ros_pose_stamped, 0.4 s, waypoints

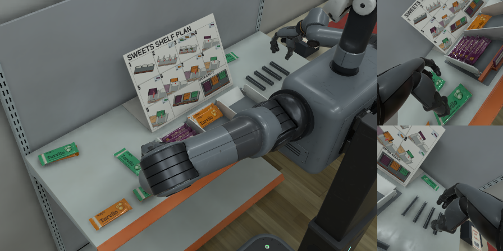R 468 -373 154, 0 0 -100, 100 0 0, 42, tips 17 17 124, 26 76 125, 6 76 125, -13 40 67. L 386 314 81, 6 1 -100, -94 34 -5, 34, tips 17 -11 112, 27 -81 113, 6 -43 74, -13 -40 66. Base. Camera -307 838 1194, 50 -47 -73, -66 -75 3
right_pose: {position: {x: 0.4680, y: -0.3729, z: 0.1542}, orientation: {x: 0.708, y: 0.706, z: 0.000, w: 0.001}}
right_gripper: {position: 0.0422}
right_thumb: {thumb_x: 0.0167, thumb_y: 0.0172, thumb_z: 0.1237}
right_index: {index_x: 0.0262, index_y: 0.0761, index_z: 0.1250}
right_middle: {middle_x: 0.0056, middle_y: 0.0756, middle_z: 0.1246}
right_ring: {ring_x: -0.0131, ring_y: 0.0399, ring_z: 0.0668}
left_pose: {position: {x: 0.3856, y: 0.3138, z: 0.0812}, orientation: {x: -0.574, y: 0.818, z: -0.014, w: 0.027}}
left_gripper: {position: 0.0344}
left_thumb: {thumb_x: 0.0167, thumb_y: -0.0114, thumb_z: 0.1120}
left_index: {index_x: 0.0270, index_y: -0.0810, index_z: 0.1131}
left_middle: {middle_x: 0.0056, middle_y: -0.0435, middle_z: 0.0743}
left_ring: {ring_x: -0.0131, ring_y: -0.0401, ring_z: 0.0664}
base: {forward: 0.0000, left: 0.0000, turn_left: 0.000}

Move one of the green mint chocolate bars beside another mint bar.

right_pose: {position: {x: 0.4685, y: -0.3729, z: 0.1543}, orientation: {x: 0.708, y: 0.706, z: 0.000, w: 0.001}}
right_gripper: {position: 0.0424}
right_thumb: {thumb_x: 0.0168, thumb_y: 0.0172, thumb_z: 0.1237}
right_index: {index_x: 0.0267, index_y: 0.0761, index_z: 0.1250}
right_middle: {middle_x: 0.0056, middle_y: 0.0753, middle_z: 0.1245}
right_ring: {ring_x: -0.0133, ring_y: 0.0399, ring_z: 0.0662}
left_pose: {position: {x: 0.3696, y: 0.3474, z: 0.0637}, orientation: {x: -0.709, y: 0.706, z: -0.001, w: 0.007}}
left_gripper: {position: 0.0342}
left_thumb: {thumb_x: 0.0167, thumb_y: -0.0113, thumb_z: 0.1120}
left_index: {index_x: 0.0269, index_y: -0.0806, index_z: 0.1135}
left_middle: {middle_x: 0.0056, middle_y: -0.0436, middle_z: 0.0738}
left_ring: {ring_x: -0.0133, ring_y: -0.0401, ring_z: 0.0665}
base: {forward: -0.0001, left: 0.0000, turn_left: 0.000}
